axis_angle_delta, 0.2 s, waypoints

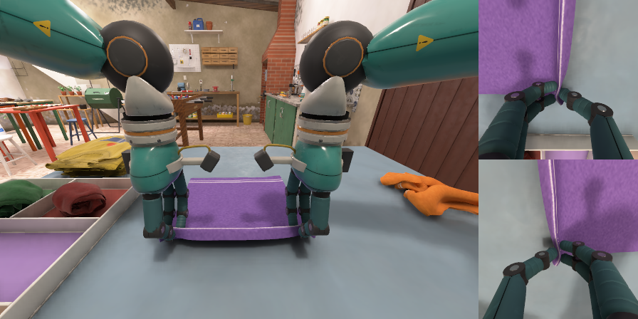R 413 -104 39, -1 0 -100, 100 1 -1, 2, tips 0 -9 144, 12 10 145, -12 10 145. L 408 110 38, -3 0 -100, -100 -1 3, 2, tips 0 9 144, 12 -9 145, -12 -10 146. Base. Head 0 24. Camera 200 0 252, 91 0 -41, 0 -100 0

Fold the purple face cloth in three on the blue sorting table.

right position: 1.4 0.1 1.0; rotation: 0.00 1.00 0.00 2.0; gripper: 0.0; thumb: 0.0 0.5 -0.2; index: 0.0 -0.3 -0.1; middle: 0.0 -0.3 -0.1
left position: 1.2 0.0 1.0; rotation: 0.00 1.00 0.00 1.5; gripper: 0.0; thumb: 0.0 -0.5 -0.2; index: 0.0 0.3 -0.1; middle: 0.0 0.5 -0.1
base: 0.0 0.0 0.0
